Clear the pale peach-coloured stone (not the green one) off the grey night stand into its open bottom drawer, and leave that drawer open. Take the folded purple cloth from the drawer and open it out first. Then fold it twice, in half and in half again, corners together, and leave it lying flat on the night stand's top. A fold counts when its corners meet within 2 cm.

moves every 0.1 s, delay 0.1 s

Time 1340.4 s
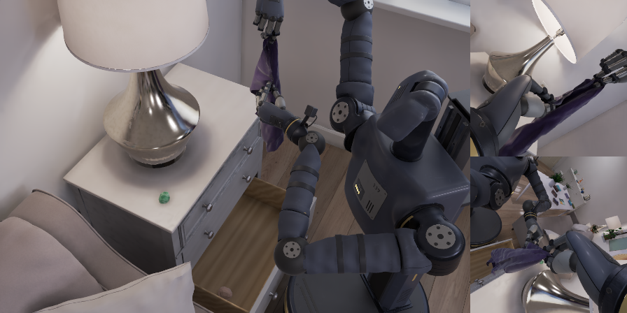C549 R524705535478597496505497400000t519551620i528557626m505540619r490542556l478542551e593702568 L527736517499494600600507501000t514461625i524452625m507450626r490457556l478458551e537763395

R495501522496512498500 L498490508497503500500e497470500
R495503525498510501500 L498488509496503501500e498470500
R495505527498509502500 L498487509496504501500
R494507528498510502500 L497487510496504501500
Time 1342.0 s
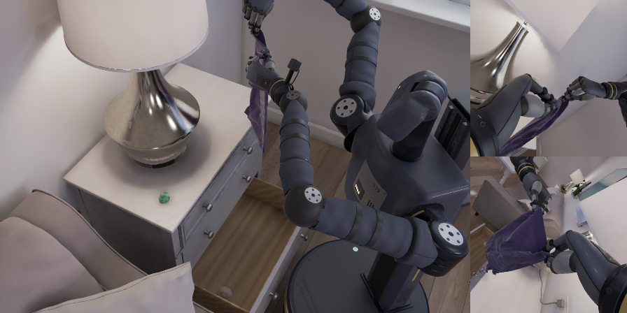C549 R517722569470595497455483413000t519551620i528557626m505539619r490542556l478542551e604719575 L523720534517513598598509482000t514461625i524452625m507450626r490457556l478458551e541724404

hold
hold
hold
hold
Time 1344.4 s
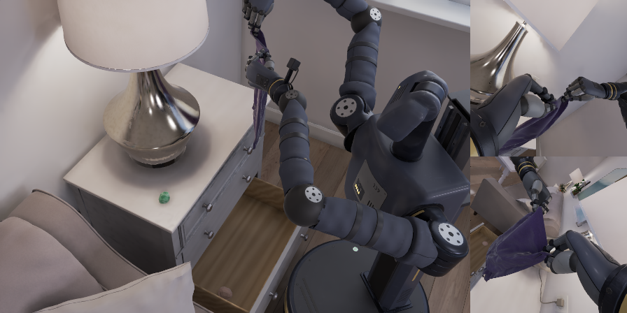C549 R517722569470595497455483413000t519551620i528557626m505539619r490542556l478542551e604719575 L523720534517513598598508482000t514461625i524452625m507450626r490457556l478458551e541724404

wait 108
R502501500 L501501499
R503503500501500499500 L501504499
R504506500501499499500 L500507499
R504509500501499499500 L500509499
R504511500501499499500 L500511499
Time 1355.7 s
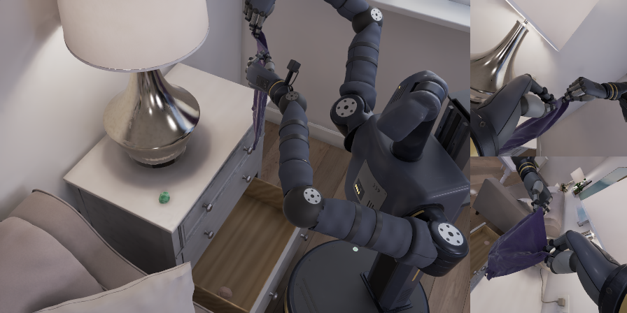C549 R518724569471596497455484412000t519551620i528557626m505539619r490542556l478542551e605719575 L523722534517513598598508482000t514461625i524452625m507450626r490457556l478458551e540726404

R503512500501498499500 L500514499
R500513500502498499500 L499515499
R497514499502498499500 L497515500e498510500
R494513499501499498500 L494512499
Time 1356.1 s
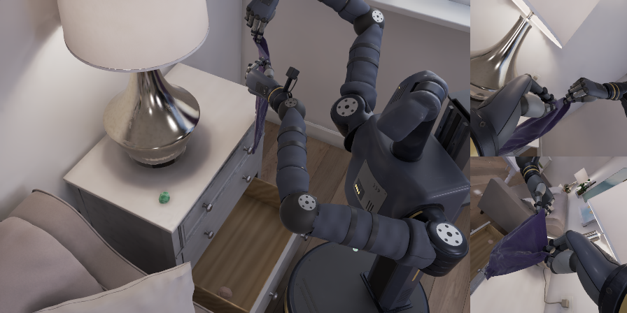C549 R519729569472596499457486411000t519551620i528557626m505539619r490542556l478542551e607721576 L523728534517513598598508482000t514461625i524452625m507450626r490457556l478458551e539732404

R492509499501499499500 L492509499
R488506498500499499500 L489506498
R485504497500499499500 L487504497
R485504498500499499500 L486504496500500501500
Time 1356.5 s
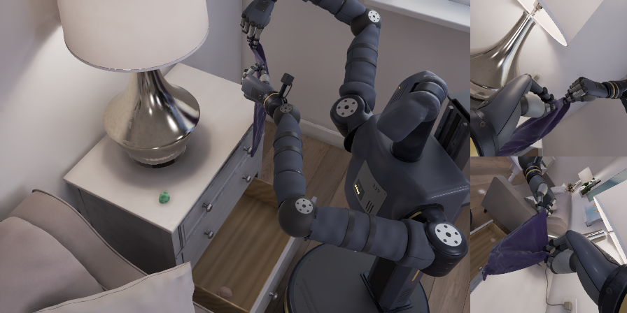C549 R516734569474597499458488410000t519551620i528557626m505539619r490542556l478542551e604722577 L519732534517513598598508482000t514461625i524452625m507450626r490457556l478458551e538735403

R486505498500498499500 L487505497
R487506498 L488506498e498512500
R487507497501499499500 L489507498e498513499
R487508497501499499500 L489508498e499509498
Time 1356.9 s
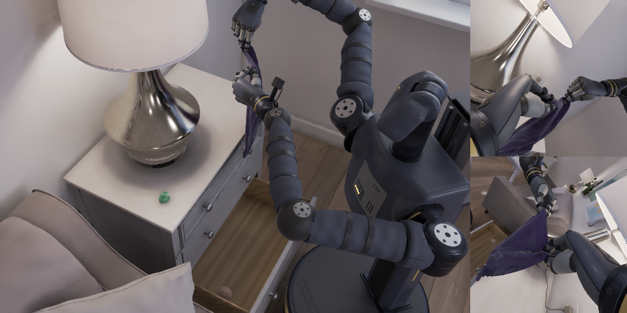C549 R509736568476597498460488409000t519551620i528557626m505540619r490542556l478542551e597722578 L513735533517513598598509482000t514461625i524452625m507450626r490457556l478458551e537738403

R487508497500499499500 L489508497e499508499
R488508497500499500500 L490508497
R489509497500499500500 L490509497
R489509497500499499500 L491509497
